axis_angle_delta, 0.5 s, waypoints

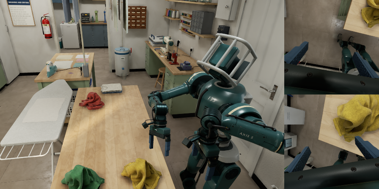R 409 137 1086, 9 39 -92, 45 -84 -31, 110. L 312 376 1221, 0 0 -100, 0 -100 0, 110. Base. Camera 636 864 1790, -16 -88 -46, -99 17 2

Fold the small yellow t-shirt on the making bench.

right position: -1.5 -4.4 -1.4; rotation: -0.63 0.30 -0.72 34.2
left position: 0.0 0.0 0.0
base: 0.0 0.0 0.0
